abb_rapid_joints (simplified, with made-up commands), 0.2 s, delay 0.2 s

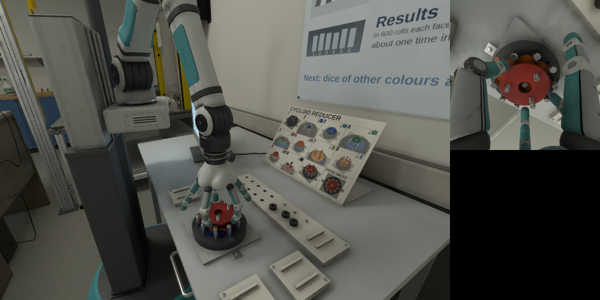R joints 62 37 121 0 22 33, 263 -382 77, 0 0 -100, -9 -100 0, 94, tips 0 -55 146, 94 -31 143, 33 45 147, -32 44 146, -94 -30 143. Torso joints 671. Base. Camera 162 -835 436, 25 90 -37, 96 -28 -3
MoveAbsJ [62.0,37.3,120.9,0.0,21.7,33.4], v10, fine, tool0;
g_MoveTo 93.8;
Set_thumb [0.0,-54.7,146.2];
Set_index [94.4,-30.6,143.2];
Set_middle [32.5,45.1,146.6];
Set_ring [-31.9,44.0,146.4];
Set_little [-94.1,-30.5,143.4];
Set_torso [671.1];
Set_base [0.0,0.0,0.0];

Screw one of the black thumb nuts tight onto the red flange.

MoveAbsJ [60.9,33.1,120.5,0.0,26.2,30.2], v100, fine, tool0;
g_MoveTo 90.8;
Set_thumb [0.0,-51.5,146.1];
Set_index [112.8,-36.7,129.0];
Set_middle [30.3,42.8,146.6];
Set_ring [-29.9,40.9,146.4];
Set_little [-112.5,-36.6,129.2];
Set_base [0.1,0.0,0.0];
